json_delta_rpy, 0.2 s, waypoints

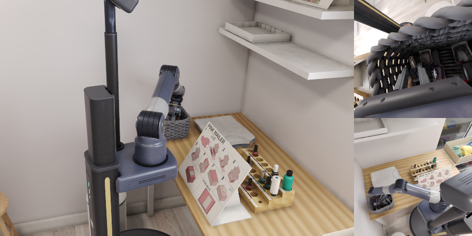R 357 410 62, -40 -37 -84, -3 92 -39, 26. Base. Camera -482 -1271 1034, 42 80 -44, 89 -45 4

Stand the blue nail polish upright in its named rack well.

{"arm": {"position": {"x": -3.3, "y": -3.3, "z": -7.4}}, "base": {"forward": 0.3, "left": -0.2, "turn_left": 0.0}}
